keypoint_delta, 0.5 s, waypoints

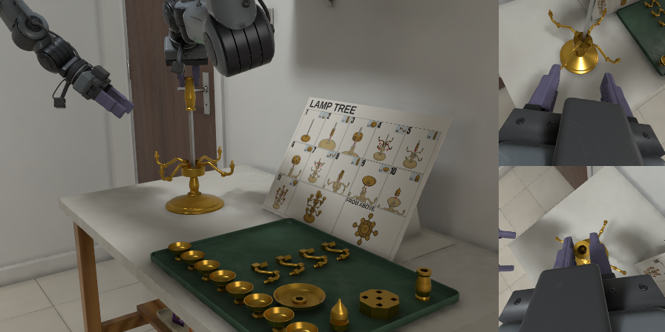R -148 132 1375, -4 74 67, 100 -1 6, 24. L -314 202 1391, 77 64 -6, -8 0 -100, 60. Base. Camera 450, -1 25 97, 100 2 0

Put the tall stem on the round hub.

R500512500524500501477500498 L500500500500500500500500500 B500500500
